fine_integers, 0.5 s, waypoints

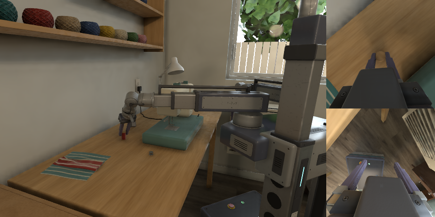R 459 -171 10, 0 0 -100, 0 -100 0, 80. L 390 694 42, 50 8 -86, 15 -99 0, 26. Camera -635 917 436, 89 -39 -24, -40 -92 2
45949,-17135,1022,31402,-1,-8,8000,39025,69351,4177,-29859,-2248,-8039,2632

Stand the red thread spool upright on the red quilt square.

45939,-17118,1027,31410,-1,-10,8000,38359,70052,6304,-28973,-2444,-10267,2148
